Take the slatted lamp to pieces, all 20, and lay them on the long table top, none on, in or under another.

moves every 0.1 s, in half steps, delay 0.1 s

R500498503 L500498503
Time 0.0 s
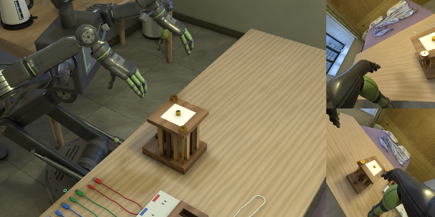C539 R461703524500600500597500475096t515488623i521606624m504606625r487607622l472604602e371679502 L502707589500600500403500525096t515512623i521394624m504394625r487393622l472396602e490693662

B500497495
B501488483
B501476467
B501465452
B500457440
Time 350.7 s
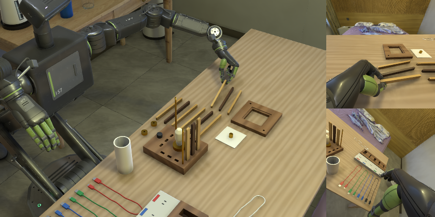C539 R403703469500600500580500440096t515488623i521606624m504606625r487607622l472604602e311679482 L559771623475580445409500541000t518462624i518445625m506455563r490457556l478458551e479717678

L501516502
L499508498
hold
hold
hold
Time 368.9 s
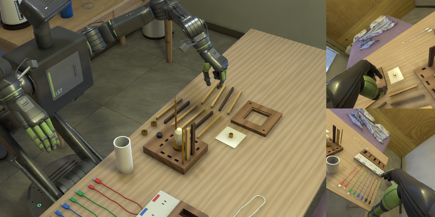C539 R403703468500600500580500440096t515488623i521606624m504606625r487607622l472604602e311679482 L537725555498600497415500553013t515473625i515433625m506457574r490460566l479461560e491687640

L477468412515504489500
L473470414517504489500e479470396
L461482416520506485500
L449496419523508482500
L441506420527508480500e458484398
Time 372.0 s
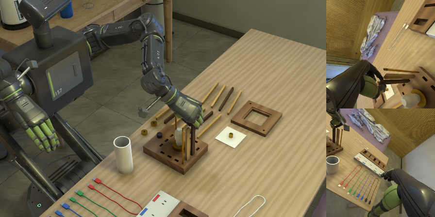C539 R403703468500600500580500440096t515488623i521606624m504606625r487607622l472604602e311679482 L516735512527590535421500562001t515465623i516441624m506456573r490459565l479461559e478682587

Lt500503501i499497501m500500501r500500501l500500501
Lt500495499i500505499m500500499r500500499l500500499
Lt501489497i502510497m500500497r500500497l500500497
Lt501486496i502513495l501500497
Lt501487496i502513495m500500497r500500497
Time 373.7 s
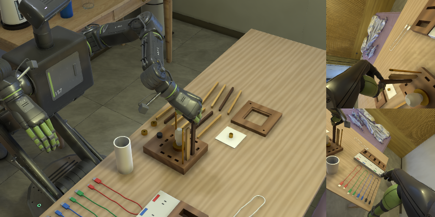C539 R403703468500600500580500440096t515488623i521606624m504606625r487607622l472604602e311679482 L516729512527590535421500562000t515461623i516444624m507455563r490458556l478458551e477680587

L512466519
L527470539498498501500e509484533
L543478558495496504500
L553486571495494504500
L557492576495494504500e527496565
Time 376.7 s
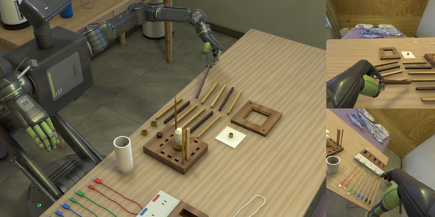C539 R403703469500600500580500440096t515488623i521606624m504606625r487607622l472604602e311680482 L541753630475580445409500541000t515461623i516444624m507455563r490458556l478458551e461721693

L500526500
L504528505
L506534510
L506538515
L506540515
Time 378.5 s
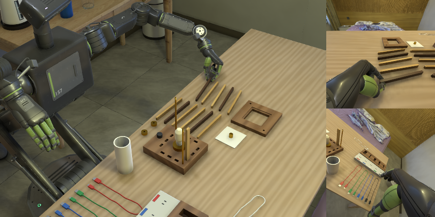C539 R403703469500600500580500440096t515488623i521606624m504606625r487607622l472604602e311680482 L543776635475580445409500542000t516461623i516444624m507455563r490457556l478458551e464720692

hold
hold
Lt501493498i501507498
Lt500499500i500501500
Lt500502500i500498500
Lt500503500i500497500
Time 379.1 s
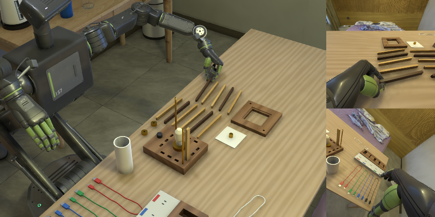C539 R403703469500600500580500440096t515488623i521606624m504606625r487607622l472604602e311680482 L543776635475580445409500542000t515462623i516443625m507455563r490457556l478458551e464720692

hold
hold
Lt500503500i499498500m500502503r500501502l500501503
Lt500504501i499497500m500501503r500502506
L501496497t500506501i499495500m500501507r500501505l501502506
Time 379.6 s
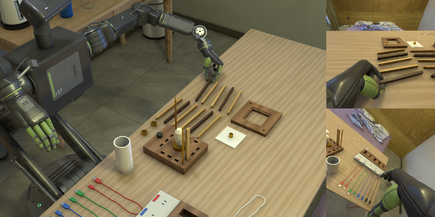C539 R403703469500600500580500440096t515488623i521606624m504606625r487607622l472604602e311680482 L543776635475580445409500542003t515465623i516440625m507455564r490457557l478459551e464720692

L501488497t500505501i500496501m500500506
L500476500t500504501i500497501m500500504r500500502l500500503
L500460500m500500502r500500502l500500502
L499460498m500500502r500500502l500500502
L499478498r500500502
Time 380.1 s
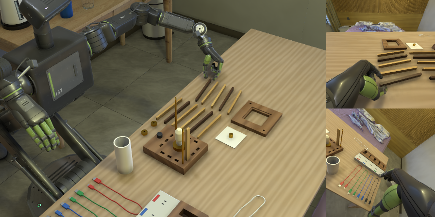C539 R403703469500600500580500440096t515488623i521606624m504606625r487607622l472604602e311680482 L543771635475580445409500541012t515472624i515434626m507457571r490459563l478460558e463720692

Lm499500502
Lm499500502
Lr500501501
L499492492502500499500
L496478476506500498500
L494462455510502494500r500500501
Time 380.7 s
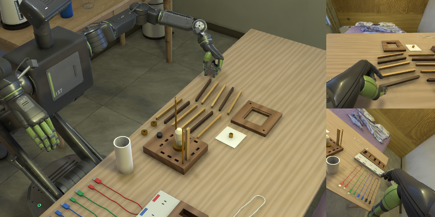C539 R403703469500600500580500440096t515488623i521606624m504606625r487607622l472604602e311680482 L543768634475580446409500541012t515472625i515434626m506457574r490460565l478460559e462720693

L493446436514504492500
L493438425519504492500
L493434421520504492500
L493434421520506490500
L491436421518506491500
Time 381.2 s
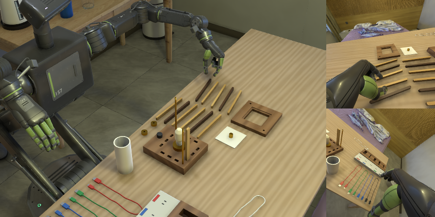C539 R403703469500600500580500440096t515488623i521606624m504606625r487607622l472604602e311680482 L542755618479588458410500544012t515472625i515434626m506457574r490460566l478460559e466717690

L490442418518504491500
L488450414516504491500e543458457
L488454408516504491500
L489460405516504491500
L489464405516504491500
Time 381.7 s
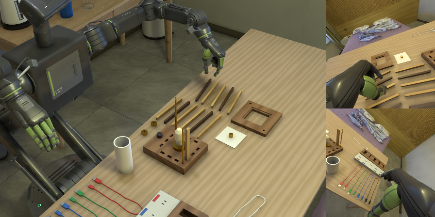C539 R403702469500600500580500440096t515488623i521606624m504606625r487607622l472604602e310679482 L539740596486595474412500548012t515472625i515434626m506457574r490460566l478460559e478708679

L489462405515504489500e538450428
L488462408515504489500
L486462408513504490500
L487464406514504492500
L490466407516504491500
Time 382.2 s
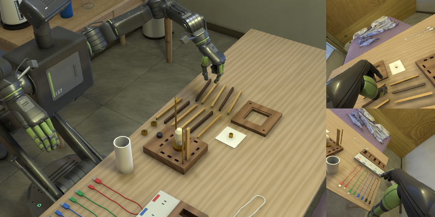C539 R403703469500600500580500440096t515488623i521606624m504606625r487607622l472604602e311679482 L537730571494599488414501551012t515472625i515434626m506457574r490460566l478460559e488695659

L489464405515504489500e511450400
L487464406515504489500
L486464408515504489500
L486466408515504489500
L481470411515504489500
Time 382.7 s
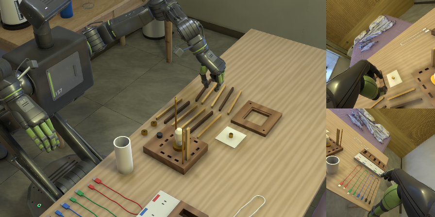C539 R403703468500600500580500440096t515488623i521606624m504606625r487607622l472604602e311679482 L534721546502600503416500555012t515472625i515434626m506457574r490460566l478460559e491683631

L469480413517504489500e475472398
L455490417518504486500
L443498420519506483500
L438506422521506483500
L438506422521506483500e448494400
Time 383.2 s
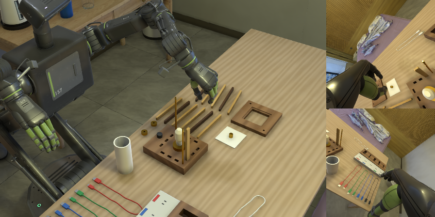C539 R403703468500600500580500440096t515488623i521606624m504606625r487607622l472604602e311679482 L525717523514597520419500558012t515472625i515434626m506457574r490460566l478460559e484677603

L443512428518506486500
L450524441516504487500
L466538460511502491500
L484544483505502496500
L497536497
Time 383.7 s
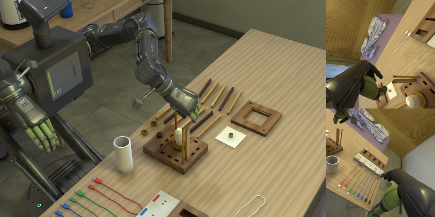C539 R403703468500600500580500440096t515488623i521606624m504606625r487607622l472604602e311679482 L511723505526590535421500561012t515472625i515434626m506457574r490460566l478460559e472680581

L500518504
hold
hold
hold
hold
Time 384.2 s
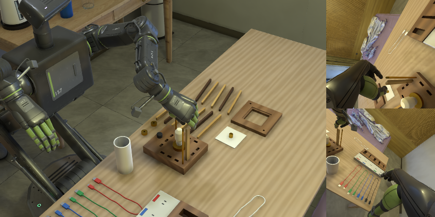C539 R403703468500600500580500440096t515488623i521606624m504606625r487607622l472604602e311679482 L511728505527590535421500562012t515472625i515434626m506457574r490460566l478460559e473682581

hold
L500498506
hold
hold
hold
L499508503
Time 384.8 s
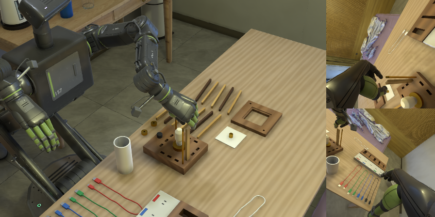C539 R403703468500600500580500440096t515488623i521606624m504606625r487607622l472604602e311679482 L511728505527590535421500562012t515472625i515434626m506457574r490460566l478460559e474682581

L500518504t500498500i500502500e499502498
L502522504t500493498i500507498m500500499r500500499
L499518503t500496500i500504500m500499500r501500500
L499516503t500495499i500505499r500500499
L500512504t500500501i500500501m500500501r500500501
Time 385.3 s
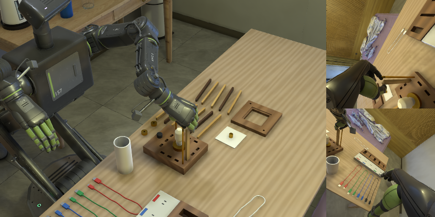C539 R403703468500600500580500440096t515488623i521606624m504606625r487607622l472604602e311679482 L511732505527590535421500562005t515468624i516439625m506457573r490460566l478460559e474683581

Lt500496499i500505499m501500500r500500499
Lt500502500i500498500m500500501r500500501
L501498502t500502500
Lt500498501i500502501
Li500502501
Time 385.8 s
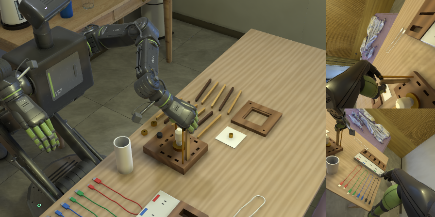C539 R403703468500600500580500440096t515488623i521606624m504606625r487607622l472604602e311679482 L511734506527590535421500562004t515467624i516439625m506456575r490460566l478460559e474683581

Lt500496500i500504500
Lt500495500i501506500
Lt500495500
Lt500498499i500503499r500500499
L499498503t501491497i501509496m500500498r500500498l501500499
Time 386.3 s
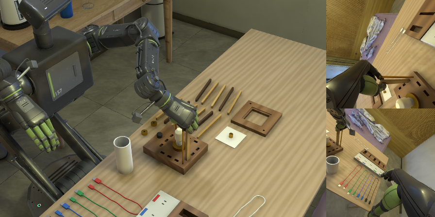C539 R403703468500600500580500440096t515488623i521606624m504606625r487607622l472604602e311679482 L511734505527590535421500562000t515463625i516443627m506456575r490460567l478460559e474683581

Lt502485494i503515493m500500497r500500497l501500497
Lt502483493i503516493m500500497r500500497
Lt502482493i503516493m500500497r500500497
Lm500500497r500500497l500500498
Lm500500497r500500497l500500498
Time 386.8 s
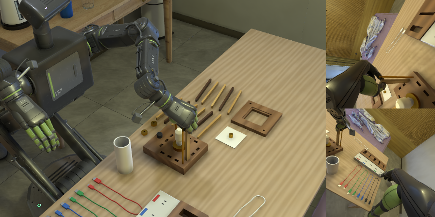C539 R403703468500600500580500440096t515488623i521606624m504606625r487607622l472604602e311679482 L511734505527590535421500562000t516462624i517445625m506456571r490460563l479460556e474683581

Lm500500497r500500497l500499498
L499496503
L499490503m500500497r500499497l500499498
L499484503
L499478503m500500497r500499498l500499498
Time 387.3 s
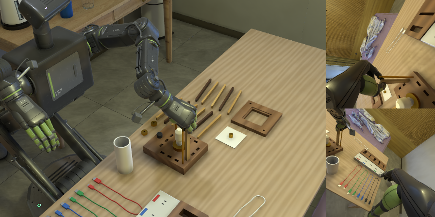C539 R403703468500600500580500440096t515488623i521606624m504606625r487607622l472604602e311679482 L511734505527590535421500562000t516462624i517445625m506456567r490460559l479459553e474683581

L501472502
L501468502m500499498r500499499l500499499
L502466506
L505466513
L519468531t503483494m500500499r499499499
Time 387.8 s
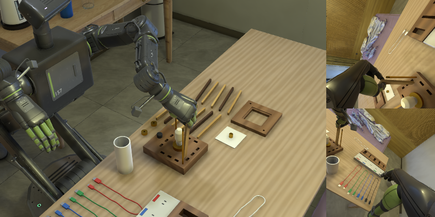C539 R403703468500600500580500440096t515488623i521606624m504606625r487607622l472604602e311679482 L511727505527590535421500562000t515462624i518445625m506455564r490458557l478458551e473681581

L537474552498498501500e521480545
L552480567495496504500
L556488574495494504500
L557492576497494503500
L557494576497496503500e527494567
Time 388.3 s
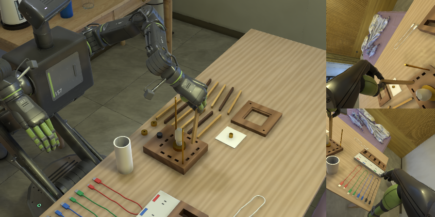C539 R403703468500600500580500440096t515488623i521606624m504606625r487607622l472604602e311679482 L521721519525591533420500560000t515462624i518445625m506455563r490457556l478458551e480677594

L556496579496496502500
L552498580494496502500
L541502585490496506500
L525504592483494511500e521508604
L511508595476494516500
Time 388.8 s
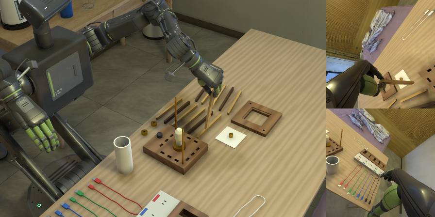C539 R403703468500600500580500440096t515488623i521606624m504606625r487607622l472604602e311679482 L535721540520594529417500556000t515462624i518445625m506455563r490457556l478458551e487678615

L503512596475496517500
L500514600475496517500
L497514598475494517500t504483494
L497516598473494518500e482544615
L498514596475496517500
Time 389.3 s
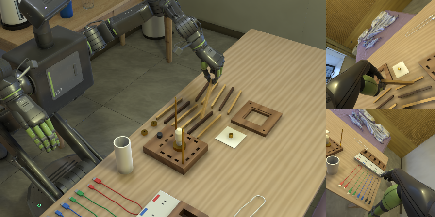C539 R403703468500600500580500440096t515488623i521606624m504606625r487607622l472604602e311679482 L536725565505600507415501552000t516462624i518445625m506455563r490457556l478458551e489686647

L499516598475496517500
L499518598475494517500
L498524594476494514500
L499532591479496513500
L498538590479496513500
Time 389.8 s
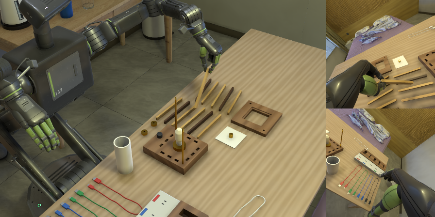C539 R403703469500600500580500440096t515488623i521606624m504606625r487607622l472604602e311680482 L535730590491598482412500548000t516462624i518444625m506455563r490457556l478458551e480702674

L498538590479496511500
L497538588479496511500
L497538588479496511500
L500538589479496511500
L499538587480496510500e449546529
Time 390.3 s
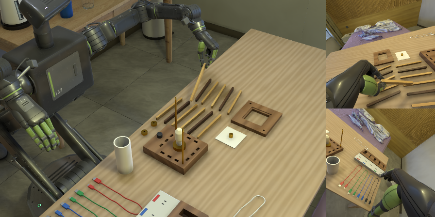C539 R403703469500600500580500440096t515488623i521606624m504606625r487607622l472604602e311680482 L534741614482591462410501544000t516462624i518444625m506455563r490457556l478458551e465717691

L498540585481496512500
L498544579479496511500
L499548561484498509500
L500544532
L500536511
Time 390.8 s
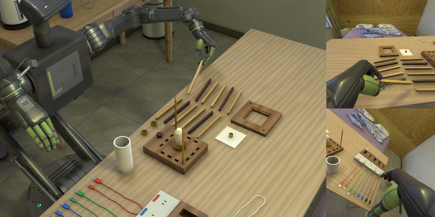C539 R403703469500600500580500440096t515488623i521606624m504606625r487607622l472604602e310679482 L533752635475580446409500541000t516462624i518444625m506455563r490457556l478458551e454728697

L499528503
L503524501
L506530508t505483494
L508538514
L508542514500498500500
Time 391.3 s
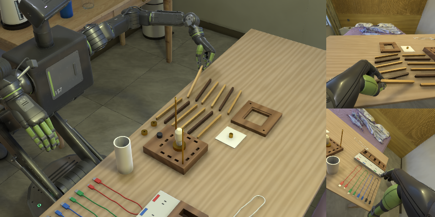C539 R403703469500600500580500440096t515488623i521606624m504606625r487607622l472604602e310679482 L534761637475580446409500542000t517462624i518445625m506455563r490457556l478458551e453728697

L506540510
L503540507e502510499
L502536506500500500500
L502532506
L503520501
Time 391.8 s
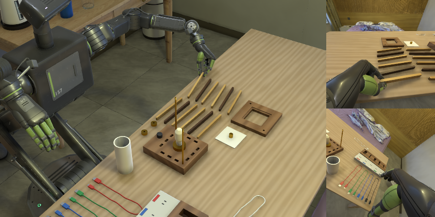C539 R403703469500600500580500440096t515488623i521606624m504606625r487607622l472604602e311680482 L535773641475580445409500541000t518462624i518444625m506455563r490457556l478458551e453730697

L502510499
L501502497
L499500498t501483493
hold
hold
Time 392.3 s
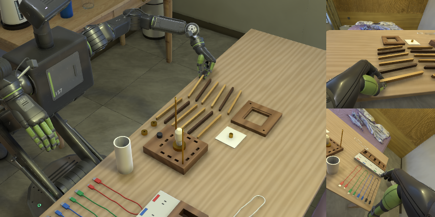C539 R403703469500600500580500440096t515488623i521606624m504606625r487607622l472604602e311680482 L535776641475580445409500541000t518462624i518444625m506455563r490457556l478458551e454730696

hold
hold
hold
L500500496
L500500494
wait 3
Lt501491497i501509497
Lt500499500i500501500
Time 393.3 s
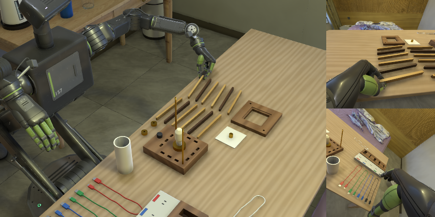C539 R403703469500600500580500440096t515488623i521606624m504606625r487607622l472604602e311680482 L535776640475580445409500541000t518462624i518444625m506455563r490457556l478458551e454730696

Lt500502500i500498500
Lt500504500i500496500
Lt499507499i499493499m500500502r500501502l500501501
Lt498507500i498493500m500501505r500501504l500502503
Lt498505500i498496500l501502506
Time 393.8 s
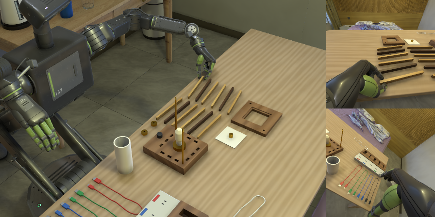C539 R403703469500600500580500440096t515488623i521606624m504606625r487607622l472604602e311680482 L535776640475580445409500541006t517467624i517438625m506455564r490458557l478458552e454730696

Lm500501507r500501506l500501504
L501494497t499502500i499499500m500500504l500500503
L501488497m500499504r500501505l500500502
L499476498t499503500i499498500m500500502r500500502
L500462500i500498500m500500502r500500502
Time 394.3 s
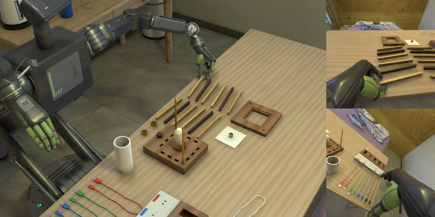C539 R403703469500600500580500440096t515488623i521606624m504606625r487607622l472604602e311680482 L535774640475580445409500541012t515472624i515434626m506456571r490460565l478460558e454730697

L500462500m500500502l501500501
L499478498m500500502
hold
Ll500501501
hold
L499492492500504500500
L498482479503510497500
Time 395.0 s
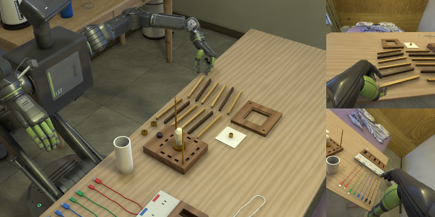C539 R403703469500600500580500440096t515488623i521606624m504606625r487607622l472604602e311680482 L535769641475580445409500541014t515474624i515432626m506456574r490460566l479461559e453729697

L496468465505518496500t500501500i499499500
L493454451507528495500
L489446442508532493500t500502500i500498500
L488444438508534493500
L488442438508534493500t500502500i500498500
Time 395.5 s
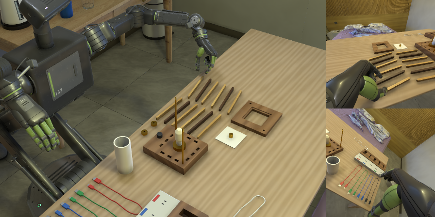C539 R403703469500600500580500440096t515488623i521606624m504606625r487607622l472604602e311680482 L533760631469583454418502558016t515475624i515431626m506456574r490460566l478461560e459724694

L488442438510534492500
L487444436510534492500t501502500
L488444438508534493500i500499500
L488446438508534493500t500502500i500498500e542448459
L488452434505534491500
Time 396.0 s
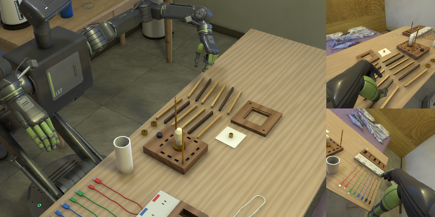C539 R403703469500600500580500440096t515488623i521606624m504606625r487607622l472604602e311680482 L530745615464589472441501581019t515477624i515429626m506456574r490460566l478461560e471714686

L487456427504534490500t500502500
L489466425503532490500t500501500
L490466422500532489500t500501500i500499500e534456445
L489468420499534487500t500501500
L487466421500534485500t500502500i500498500
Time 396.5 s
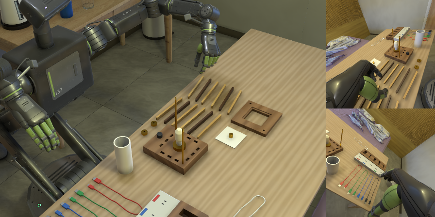C539 R403703469500600500580500440096t515488623i521606624m504606625r487607622l472604602e311679482 L527734597466593487469502595022t515479624i515427626m506456574r490460566l478461560e481701673

L486470424501532487500
L488470423499532487500t500502500
L487468421499534487500e523466426
L488468423501532487500i500498499
L486468424501532487500t500501500
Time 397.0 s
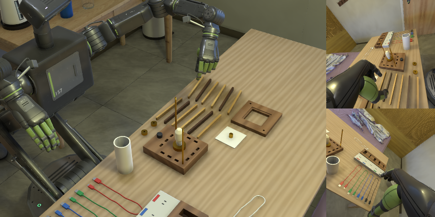C539 R403703469500600500580500440096t515488623i521606624m504606625r487607622l472604602e311679482 L524726576475597497501504600025t515481624i515426626m506456574r490460566l478461560e489692655

L486472424499532487500t500502500i500498500
L486472424499532487500
L484474424500534489500i500499500
L480476424500534489500
L473484424498534490500t500501500i500499500
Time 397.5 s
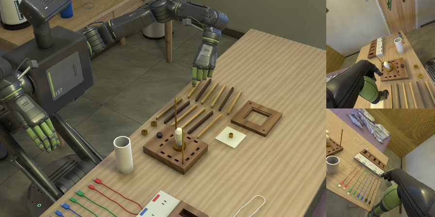C539 R403703468500600500580500440096t515488623i521606624m504606625r487607622l472604602e311679482 L521719555487599503532502595028t515483624i515423625m506456574r490460566l478461560e492687631

L466492428496534491500
L462500429495534493500t500502500i500499500
L458502429495534493500i500499500
L459504431495534493500
L460508434495534493500i500499500
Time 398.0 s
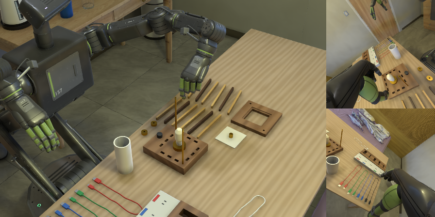C539 R403703468500600500580500440096t515488623i521606624m504606625r487607622l472604602e311679482 L512717534495600503561501579031t515485624i515422625m506456574r490460566l478461560e490687608

L465520445495532493500
L474542463497528497500
L488566481497524499500
L496582495499516498500
L499580503500510500500
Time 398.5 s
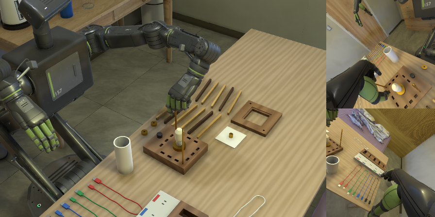C539 R403703468500600500580500440096t515488623i521606624m504606625r487607622l472604602e311679482 L504727521500600500580500559031t515485624i515421625m506456574r490460566l478461560e486693592

L500564504
L501542502
L499518503
L499502503
hold
